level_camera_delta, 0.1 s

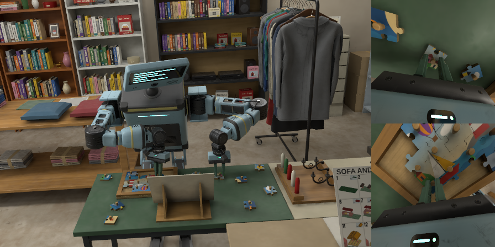R -199 919 1593, -8 99 -15, -88 0 48, 11. L 117 940 1596, 0 100 0, -100 0 -1, 26. Base. Camera 962, -2 38 93, 100 6 0

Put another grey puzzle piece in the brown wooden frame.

R500502500500500500489 L500500500 B500500500
